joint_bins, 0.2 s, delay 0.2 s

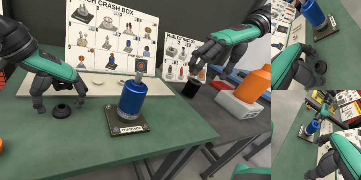R joints 96 108 -33 97 136 -106 -47, 355 -453 182, 0 0 -100, 51 86 0, 85, tips 15 -4 125, 24 97 126, 6 97 125, -10 41 66, -21 39 59. L joints 110 13 -69 86 98 -75 -21, 523 -126 28, 0 0 -100, 5 100 0, 61, tips 15 -9 124, 24 -85 125, 6 -85 125, -10 -40 66, -21 -39 59. Torso joints 61. Base. Head -42 14. Camera 254 -63 270, 56 -65 -51, -61 -74 27

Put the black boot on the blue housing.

128 128 128 128 128 128 128 227 128 128 128 128 128 128 128 128 128 128 128 128 128 128 128 127 128 127 129 127 129 128 162 128 128 128 128 128 128 128 128 128 128 128 128 128 128 128 128 128 128 128 128 128
